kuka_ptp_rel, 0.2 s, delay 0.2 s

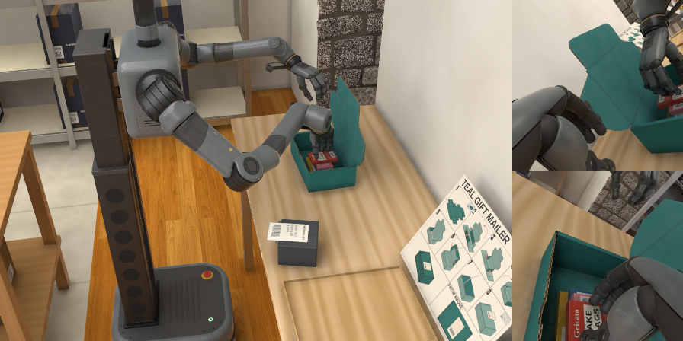R joints 39 28 -48 93 56 -60 -12, 568 26 875, -1 1 -100, 41 91 1, 30, tips 17 23 124, 26 70 124, 6 70 125, -15 70 121. L joints 11 53 -8 101 96 -48 -46, 601 263 957, 29 -35 -89, -57 69 -46, 30, tips 17 -23 124, 26 -70 125, 6 -70 125, -15 -70 121. Torso joints 700. Base. Camera 179 -1681 2021, 8 81 -57, 99 -12 -3

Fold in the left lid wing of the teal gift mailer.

R: PTP_REL {A1 -0.06, A2 0.12, A3 0.04, A4 0.32, A5 -0.08, A6 -0.09, A7 0.15}
L: PTP_REL {A1 -0.05, A2 0.06, A3 0.06, A4 0.15, A5 -0.03, A6 0.03, A7 0.10}
L: GRIP(30.4)
